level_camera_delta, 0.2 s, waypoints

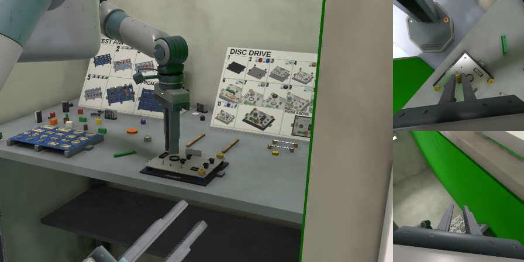R -9 343 620, 64 -46 61, 69 69 -21, 30. L -61 439 1179, 1 100 0, -44 0 90, 19. Base. Camera 512, 0 31 95, 100 -1 0

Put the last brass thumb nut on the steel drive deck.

R500500500 L454508516500463501481 B500500500
